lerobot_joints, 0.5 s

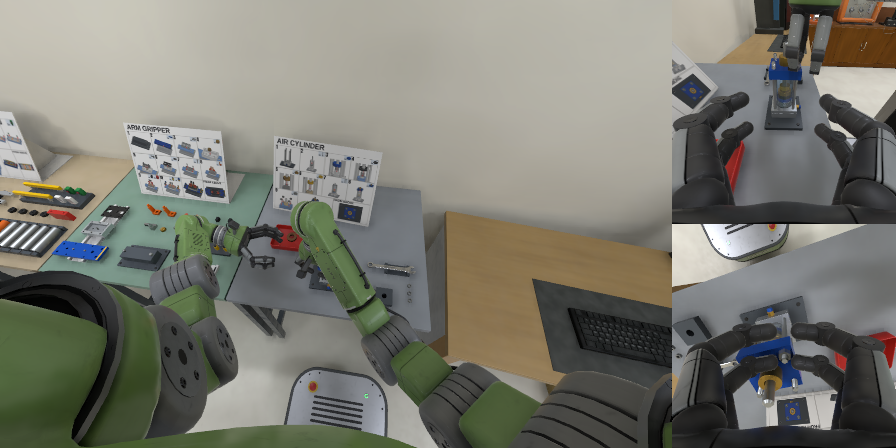R joints -42 14 21 82 112 157 79, 418 110 149, 0 0 -100, 26 97 0, 12, tips 19 -14 131, 18 14 131, -18 15 130, -18 -14 131. L joints 39 16 44 9 134 -165 41, 461 259 160, 0 -97 -26, -100 0 0, 72, tips 18 44 147, 18 -44 147, -18 -43 147, -18 44 146. Torso joints 813. Base. Camera 106 13 830, 58 8 -81, 14 -99 0
{"right_j1.pos": -42.3, "right_j2.pos": 13.5, "right_j3.pos": 21.1, "right_j4.pos": 81.8, "right_j5.pos": 111.7, "right_j6.pos": 157.4, "right_j7.pos": 79.1, "right_grip.pos": 9, "right_thumb_x.pos": 18.5, "right_thumb_y.pos": -13.6, "right_thumb_z.pos": 130.9, "right_index_x.pos": 18.4, "right_index_y.pos": 14.3, "right_index_z.pos": 130.7, "right_middle_x.pos": -18.4, "right_middle_y.pos": 14.8, "right_middle_z.pos": 130.1, "right_ring_x.pos": -18.4, "right_ring_y.pos": -14.5, "right_ring_z.pos": 130.6, "left_j1.pos": 38.6, "left_j2.pos": 16.5, "left_j3.pos": 44.2, "left_j4.pos": 8.6, "left_j5.pos": 133.9, "left_j6.pos": -164.6, "left_j7.pos": 40.9, "left_grip.pos": 57, "left_thumb_x.pos": 18.4, "left_thumb_y.pos": 44.0, "left_thumb_z.pos": 146.6, "left_index_x.pos": 18.4, "left_index_y.pos": -44.2, "left_index_z.pos": 146.7, "left_middle_x.pos": -18.4, "left_middle_y.pos": -43.4, "left_middle_z.pos": 146.9, "left_ring_x.pos": -18.4, "left_ring_y.pos": 44.3, "left_ring_z.pos": 146.4, "t1.pos": 813.3, "forward.pos": 0.0, "left.pos": 0.0, "turn_left.pos": 0.0}

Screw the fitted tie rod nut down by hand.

{"right_j1.pos": -42.4, "right_j2.pos": 13.9, "right_j3.pos": 20.6, "right_j4.pos": 81.8, "right_j5.pos": 112.1, "right_j6.pos": 157.0, "right_j7.pos": 79.5, "right_grip.pos": 0, "right_thumb_x.pos": 18.1, "right_thumb_y.pos": -5.7, "right_thumb_z.pos": 130.9, "right_index_x.pos": 18.4, "right_index_y.pos": 4.7, "right_index_z.pos": 130.8, "right_middle_x.pos": -18.4, "right_middle_y.pos": 11.0, "right_middle_z.pos": 131.0, "right_ring_x.pos": -18.4, "right_ring_y.pos": -11.5, "right_ring_z.pos": 130.2, "left_j1.pos": 38.6, "left_j2.pos": 16.6, "left_j3.pos": 44.1, "left_j4.pos": 8.6, "left_j5.pos": 133.9, "left_j6.pos": -164.6, "left_j7.pos": 40.8, "left_grip.pos": 57, "left_thumb_x.pos": 18.4, "left_thumb_y.pos": 43.9, "left_thumb_z.pos": 146.6, "left_index_x.pos": 18.4, "left_index_y.pos": -44.3, "left_index_z.pos": 146.7, "left_middle_x.pos": -18.4, "left_middle_y.pos": -43.7, "left_middle_z.pos": 146.9, "left_ring_x.pos": -18.4, "left_ring_y.pos": 43.9, "left_ring_z.pos": 147.2, "t1.pos": 813.3, "forward.pos": 0.0, "left.pos": 0.1, "turn_left.pos": 0.0}
